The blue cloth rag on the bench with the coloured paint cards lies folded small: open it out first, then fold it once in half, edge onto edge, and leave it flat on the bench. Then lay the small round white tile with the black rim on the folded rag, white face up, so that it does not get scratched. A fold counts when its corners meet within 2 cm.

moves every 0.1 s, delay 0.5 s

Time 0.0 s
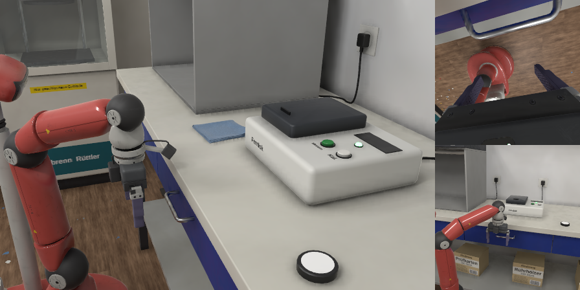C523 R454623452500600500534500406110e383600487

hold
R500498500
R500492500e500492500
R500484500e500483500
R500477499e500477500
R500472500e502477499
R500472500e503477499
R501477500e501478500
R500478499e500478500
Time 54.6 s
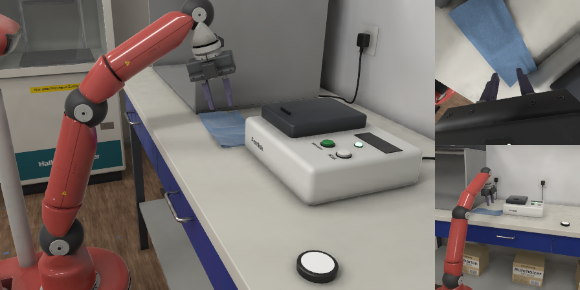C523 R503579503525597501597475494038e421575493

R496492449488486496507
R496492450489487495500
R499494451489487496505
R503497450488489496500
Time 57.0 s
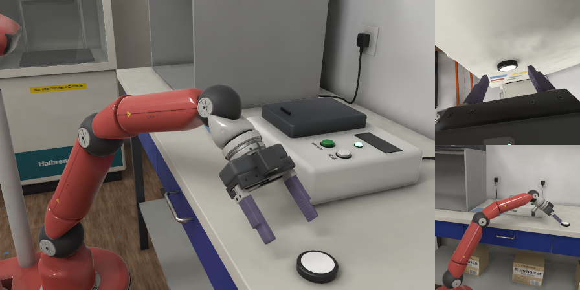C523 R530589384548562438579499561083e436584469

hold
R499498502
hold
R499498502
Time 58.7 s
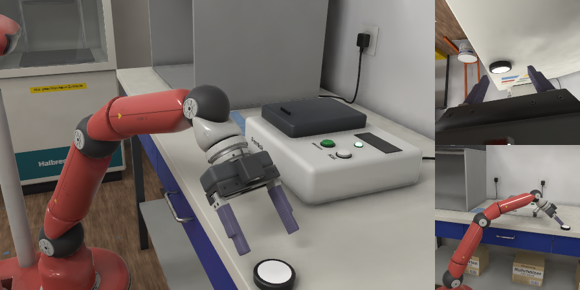C523 R520589379541568439583500556083e434583466

hold
R499499500
R502503495
R505506490
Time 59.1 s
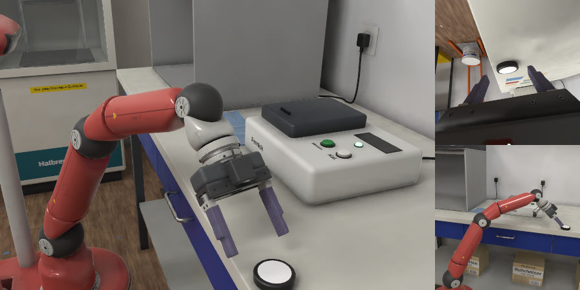C523 R516589378539571441584500554083e433583465

R508509486
R509509484
R507508486
R505507490499500500495
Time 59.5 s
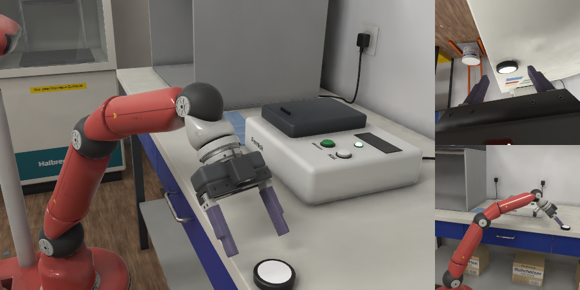C523 R516589378538571441584500554083e434583465

R504505494
R503505495
R501503496
hold
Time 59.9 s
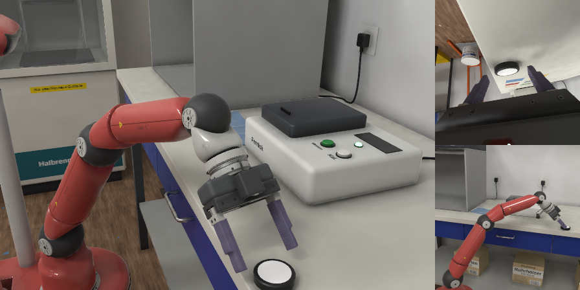C523 R519593373538571441584500554083e438586461

hold
R499498501500499500460
R499499501500499500460
R499499501500500500460
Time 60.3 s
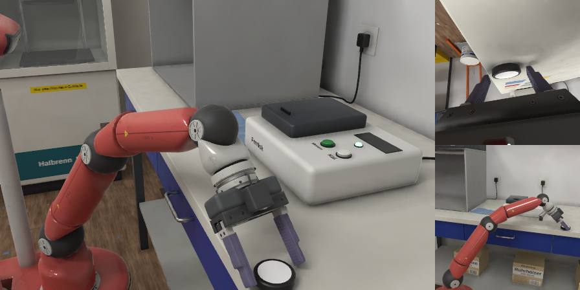C523 R522596369538571440584500554078e440589458

R499499501500500500490
R499499501500500500490
R499499500500500500490
hold
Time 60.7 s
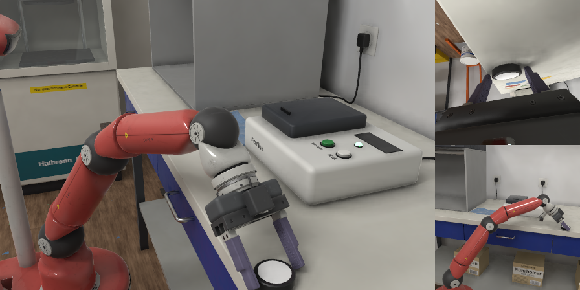C523 R522596369538571440584500555064e440589458

hold
hold
hold
R499499501
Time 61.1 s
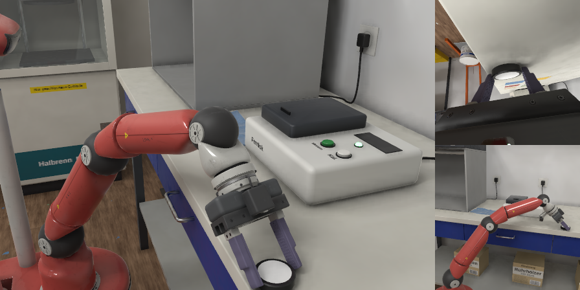C523 R522596369539571441584500555061e440589458

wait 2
R502491506
R504484512
R506479522500499500500
R504479530500498500500
R502482542500495500500
R500486552500493499500
R497489557500492499500
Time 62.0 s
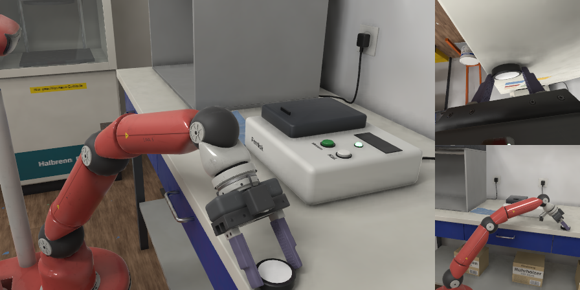C523 R522595369538571441584500555061e441589458

R493492558501492500500
R489495558501491500500
R485496557500491500500
R482497557500491500500
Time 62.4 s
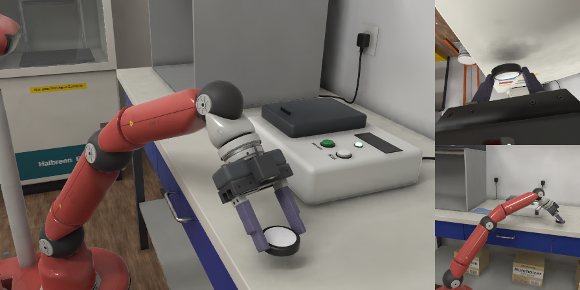C523 R525588378539571441583501556061e440587462

R480497556501492501500
R480498555501492501500
R481498555500491500500
R481498556500491500500
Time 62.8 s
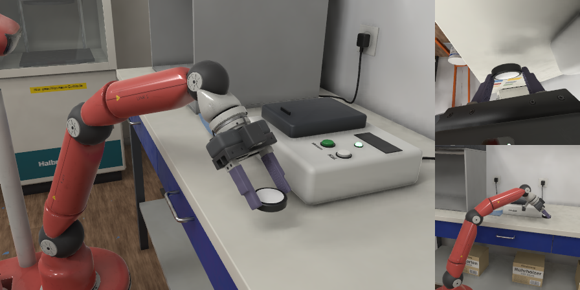C523 R523585405547571447575500567061e426578476

R480498556500491500500
R480498555501491500500
R481498554501491500500
R481498554501491501500
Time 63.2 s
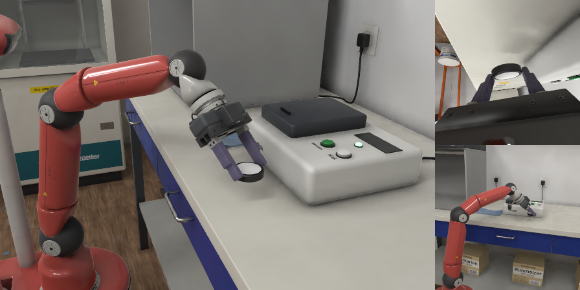C523 R515584428553571453566500575061e408573484

R483499555500491501500
R486500556500491500500
R490501557500490500500
R497503557501489501500
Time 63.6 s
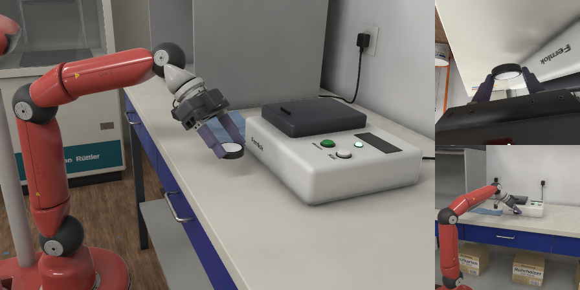C523 R508583451559570460556500583061e392572487

R503504557501487501500
R508506556501486500500
R511506555500486500500
R516509549500488500500
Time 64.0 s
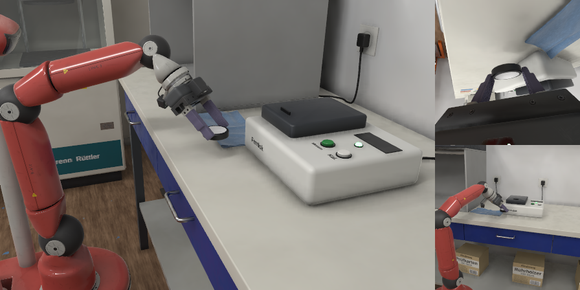C523 R501583474564570468545501590061e382572487

R520512541500491500500
R518513528501493500500
R514512518501495499500
R508511508
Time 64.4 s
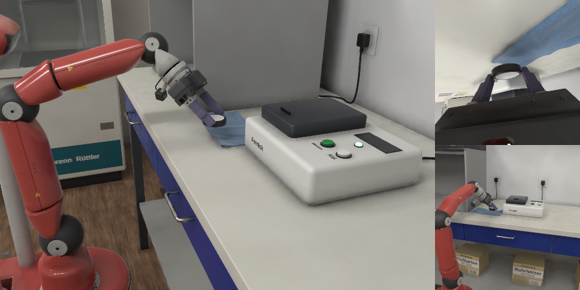C523 R501584498568571480528500596061e383572487

R504511503
R502510499500500500500
R501509498
R501506498
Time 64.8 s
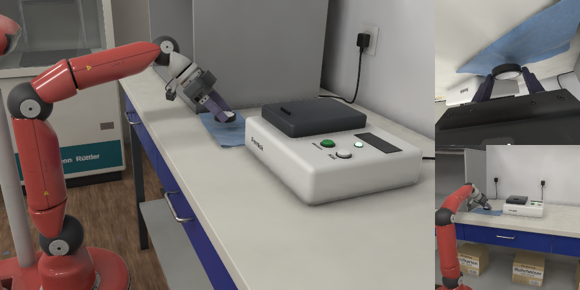C523 R508589516569571489515501599061e391572489

hold
hold
hold
hold
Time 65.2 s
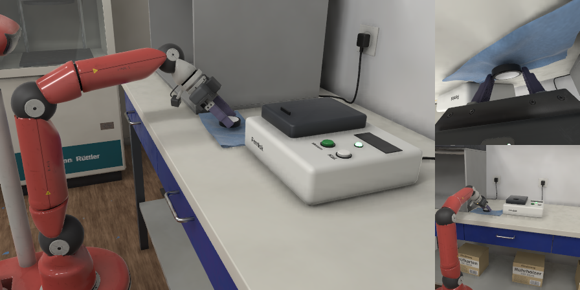C523 R511594518570571491513500599061e392572489

hold
R500499497
R500500496
hold
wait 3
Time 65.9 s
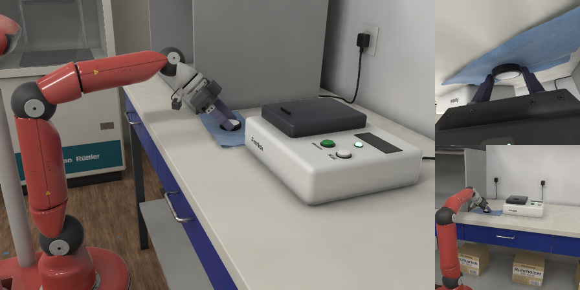C523 R511596518570571491513500599061e392572489

R500499499
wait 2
R500499499500500500509
hold
R499499499500500500515
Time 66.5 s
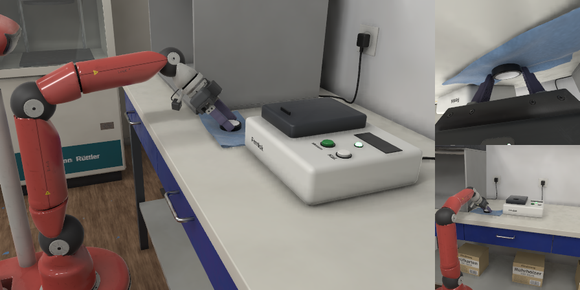C523 R511596518570571491513500599061e392572489

R499498499
R498495499500500500503
R495488499
R490480500500500500503
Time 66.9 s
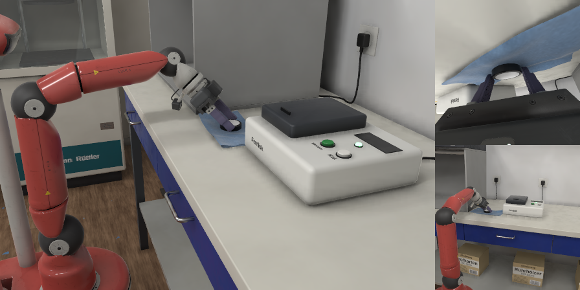C523 R512596518570571491513500599061e392572489

R484475501
R478472502501500500504
R469470502
R462470503500500500503
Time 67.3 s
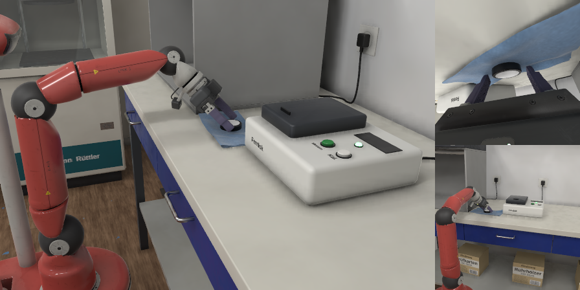C523 R511595518570571491513501599078e392572489

R460471504
R464474504
R474480502
R483487501
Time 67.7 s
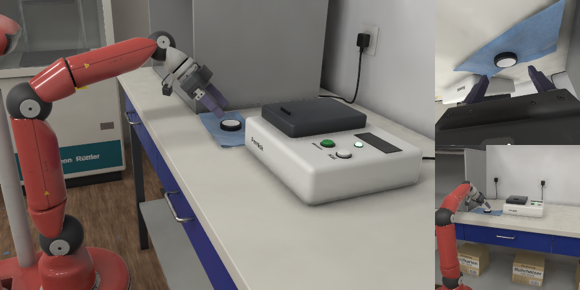C523 R505586519570571491513500599085e389572489

hold
R498498499500500500503
hold
hold
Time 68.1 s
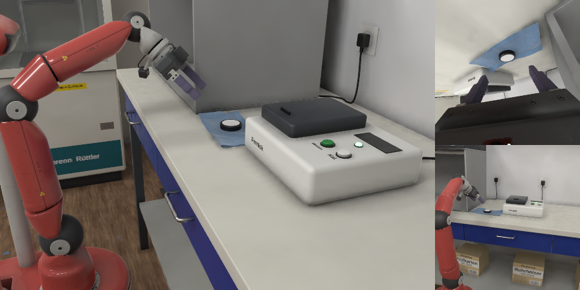C523 R488573521570571491513500599088e382572487

hold
hold
hold
hold
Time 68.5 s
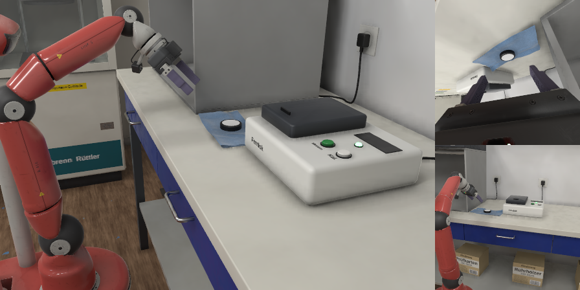C523 R485571521570571491513500599091e380573486

hold
hold
hold
hold
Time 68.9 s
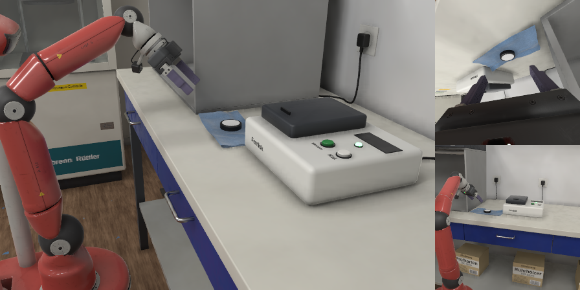C523 R485571521570571491513500599091e380573486

hold
hold
hold
hold
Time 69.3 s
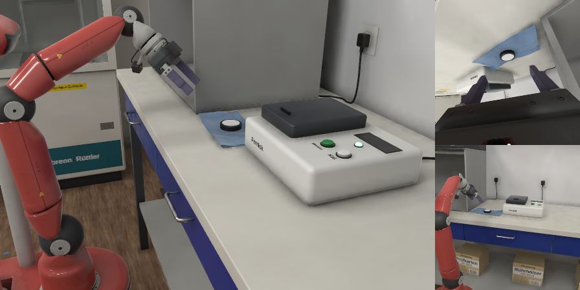C523 R485571521570571491513500599091e380573486

done
